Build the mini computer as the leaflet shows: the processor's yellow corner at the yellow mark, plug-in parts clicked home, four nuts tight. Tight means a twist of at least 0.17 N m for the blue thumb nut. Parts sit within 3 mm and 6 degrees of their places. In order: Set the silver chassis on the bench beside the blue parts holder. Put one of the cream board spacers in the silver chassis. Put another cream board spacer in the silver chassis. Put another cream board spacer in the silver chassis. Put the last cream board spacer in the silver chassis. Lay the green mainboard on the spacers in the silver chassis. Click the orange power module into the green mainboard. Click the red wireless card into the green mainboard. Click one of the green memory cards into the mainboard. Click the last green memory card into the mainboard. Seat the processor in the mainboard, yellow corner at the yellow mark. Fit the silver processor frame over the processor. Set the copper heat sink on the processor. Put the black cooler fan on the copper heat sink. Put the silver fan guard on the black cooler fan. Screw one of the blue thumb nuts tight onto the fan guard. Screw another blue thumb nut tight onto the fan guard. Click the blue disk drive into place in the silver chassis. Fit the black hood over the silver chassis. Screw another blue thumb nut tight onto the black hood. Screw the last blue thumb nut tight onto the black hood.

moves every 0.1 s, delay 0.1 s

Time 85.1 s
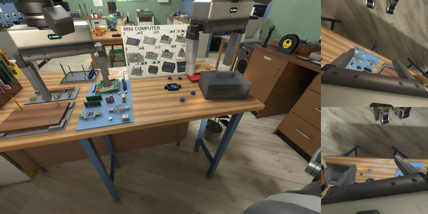C538 R525531333500600500412500453110e589487301 L450540320500600500412500453110e407502265 E472538

hold
E510503
E535510
E564518
E582523
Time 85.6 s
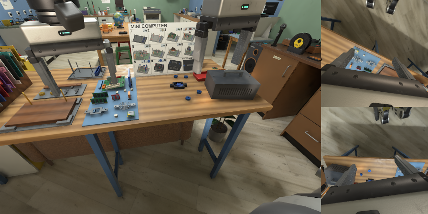C539 R533531331500600500409500459110e593487294 L457539324500600500409500459110e410502272 E476539

E577522
E553515
hold
hold
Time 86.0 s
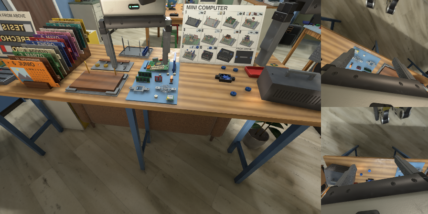C544 R560530317500600500401500488110e607486264 L485538332500600500401500488110e425500296 E493544

hold
hold
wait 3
B504500494
B511500484
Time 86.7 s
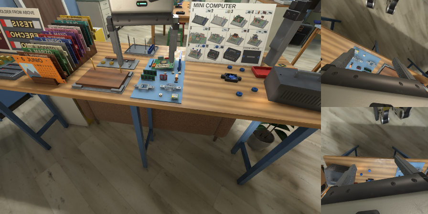C544 R562529316500600500401500490110e608485262 L487538332500600500401500490110e426500298 E494545

B520500472
R501501501 B527499462
L501501501 B534498452
B540498443
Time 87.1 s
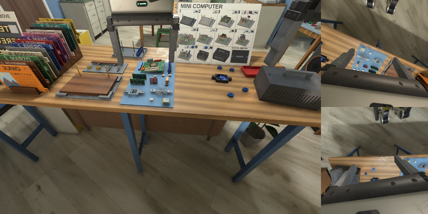C544 R562529316500600500400500490110e607486262 L487538332500600500401500490110e425500295 E494545

B546497435
B550497429
R501500500 L501500501 B553496424
B555496421
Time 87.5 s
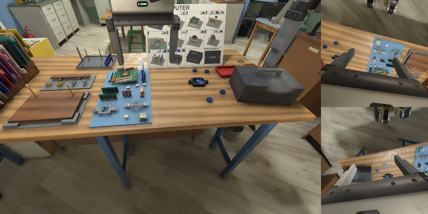C544 R562530316500600500400500490110e607486262 L487538332500600500401500490110e425500293 E494545

B556496420
B555496421
B553496424
B550496428
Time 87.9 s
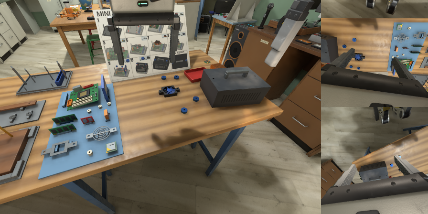C544 R562529316500600500400500490110e607486261 L487538333500600500401500490110e425500293 E494545

B547497433
B542498440
B536499448
B529499458
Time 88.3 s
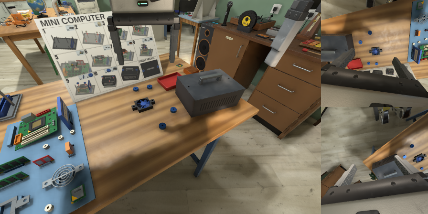C544 R562530316500600500401500490110e608486261 L487538333500600500401500490110e426500294 E494545

B522499469
R499500500 L499500499 B514499480
B506500491
hold
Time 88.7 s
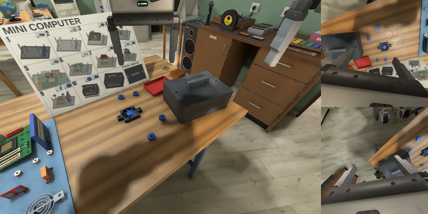C544 R562530316500600500401500490110e608486261 L487538332500600500401500490110e426500297 E494545

L499499499
hold
hold
hold
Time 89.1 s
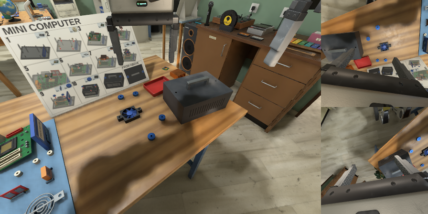C544 R562530316500600500401500490110e608486261 L487538332500600500401500490110e426500298 E494545

hold
L491501499500494500500
L480502499500486500460
L469503499500478500460
L462505498500473500460
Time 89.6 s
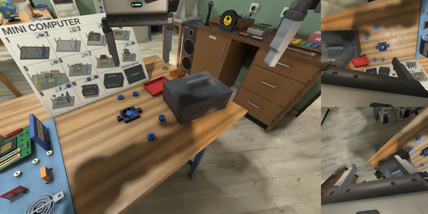C544 R562530316500600500401500490110e608486261 L483538332500600500402500480092e422500297 E494545

L457507498500469500460
L454507498500466500473
L452507497500465500500
L452507496499465500500e465502478
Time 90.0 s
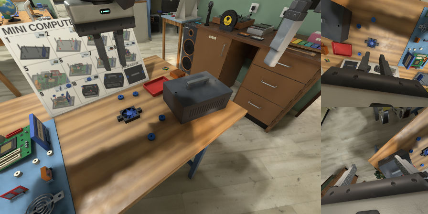C544 R562530316500600500401500490110e608486261 L465541331500600500420500440028e407502291 E494545

L452507497499465500500
L452506497500465500500
L452507497500466500500
L451507497500466500500
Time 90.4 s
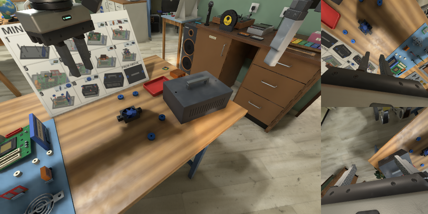C544 R562529316500600500401500490110e608485261 L445544330501600500461500408028e393503282 E494545

L451507498500465501500
L452507499499465501500
L452506499499465500500e482505478
L452506498500466500500
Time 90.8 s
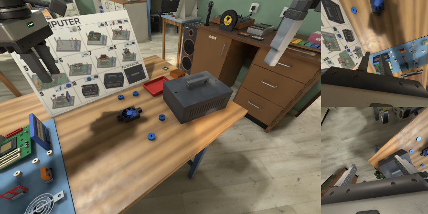C544 R562529316500600500401500490110e608485261 L424547329500600500511500401028e382507272 E494545

L452506497501466501500
L451507497500465501500
L451507497500465500500
L452508496500466500500
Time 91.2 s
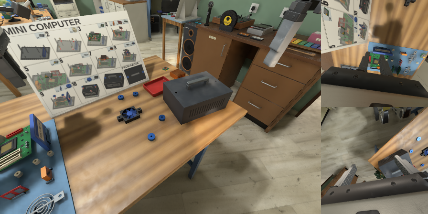C544 R562530316500600500400500490110e608486261 L403550328500600500559500419028e376511263 E494545

L453508496500466500500
L453508497500465500500
L453508496500465501500
L452509496500466501500e497501493
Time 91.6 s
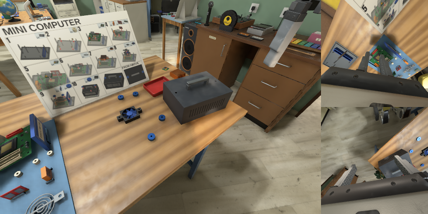C544 R562530316500600500401500490110e608486261 L383553326501600500591499459028e372515257 E494545

L452509496500466500500
L452509497500466500500
L453510497500467501500
L456511497500468501500
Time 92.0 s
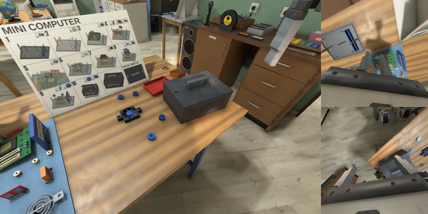C544 R562529316500600500401500490110e608485261 L362557325501600500600499510028e371515254 E494545

L462512498500473501500
L469513499500478501500
L480514500500486501500
L490513501500493500500
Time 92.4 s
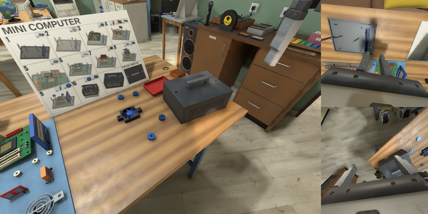C544 R562529316500600500401500490110e608485261 L345562323500600500587500549028e372517257 E494545

L496507501500497500500
hold
L500500500
hold
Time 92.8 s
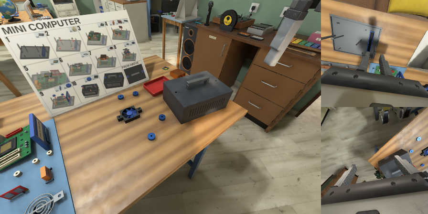C544 R562529316500600500401500490110e608485261 L343565323500600500583500555028e372518258 E494545

hold
hold
L500507501
L500515501500501500500
L500522501
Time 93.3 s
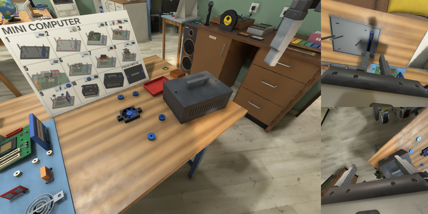C544 R562529316500600500401500490110e608485261 L343567324500600500584500555028e372518258 E494545

L500526501
L500527501
L500525500
L500520500
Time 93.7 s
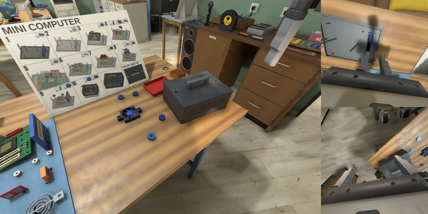C544 R562529316500600500401500490110e608485261 L343578324500600500584500554028e371522258 E494545

L500514500
L500507500
hold
hold
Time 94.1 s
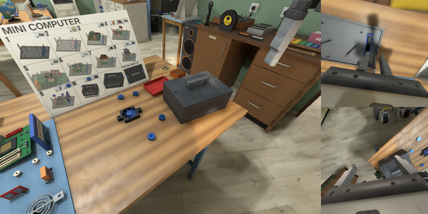C544 R562529316500600500401500490110e608485261 L343583324500600500584500554028e371524258 E494545

L500500500500500500472
hold
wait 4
L501497501
L500495500
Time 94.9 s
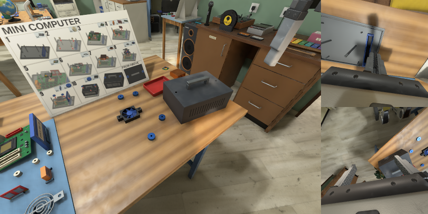C544 R562529316500600500401500490110e608485261 L342583324500600500584500554007e371524258 E494545

L500490500
L500484500
L500478500
L500472499498500504500
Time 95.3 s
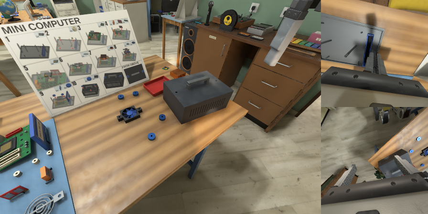C544 R562529316500600500401500490110e608485261 L343581324503600501584497554008e371524257 E494545

L500471500
L500474500
L500481500499500502500e502492502
L500486499e501493502
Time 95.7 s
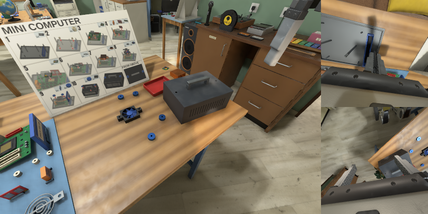C544 R562529316500600500401500490110e608485261 L343571324501600500584499554008e372520258 E494545

L500491499e501496502
Le501498502
L500496500498500503500
hold
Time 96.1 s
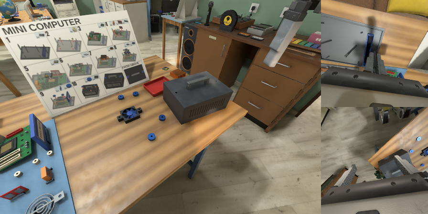C544 R562530316500600500400500490110e608486261 L343569324502600501584498554008e372520258 E494545

L500496500498500504500
hold
hold
hold
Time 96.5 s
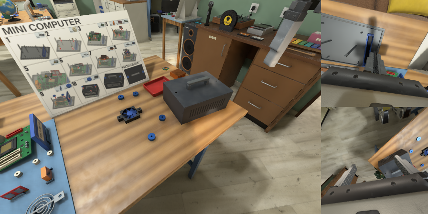C544 R562530316500600500401500490110e608486261 L343569324500600500584500555008e372519258 E494545

hold
L500495498
hold
L500495498
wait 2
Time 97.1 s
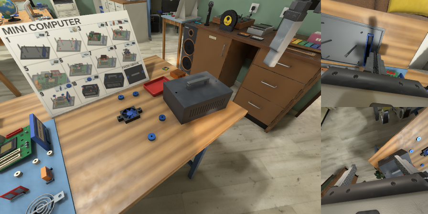C544 R562530316500600500401500490110e608486261 L343569324500600500584500555008e372519258 E494545

L506488498
L513480497
L525477496
L537480495
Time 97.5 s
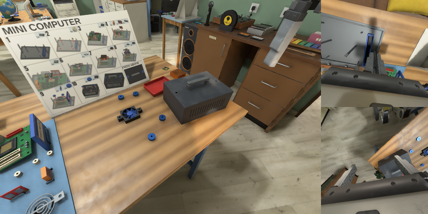C544 R562530316500600500401500490110e608486261 L346564323500600500584500555008e371519256 E494545

L547483494
L551485493498499502500e498496487
L553488493e499497491
L554491492e500496494
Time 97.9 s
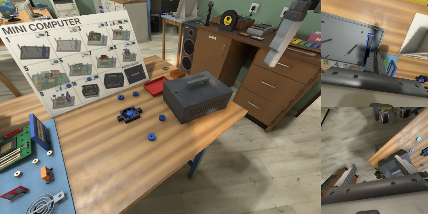C544 R562530316500600500401500490110e608486261 L366559321499600500583500555008e370518250 E494545

L554493492e500498497
L554493492498499502500e501496501
L555494493e503493507
L555495494e504491510
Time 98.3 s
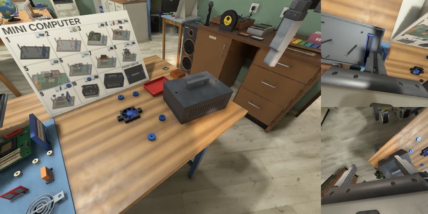C544 R562529316500600500401500490110e608485261 L389557318499600501583500556008e369517249 E494545

L555496493e506489514
L555497492498499502500e507488516
L555498492e509487519
L555497493e512486524
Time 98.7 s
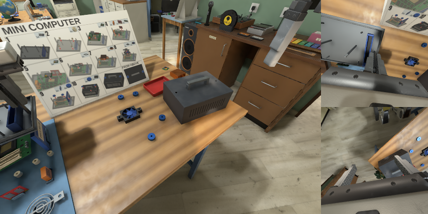C544 R562530316500600500401500490110e608486261 L412557315500600501582500557008e372513254 E494545

L555497493e515485527
L556498493497499502500e519484529
L555500493e522484530
L554501493e524484531
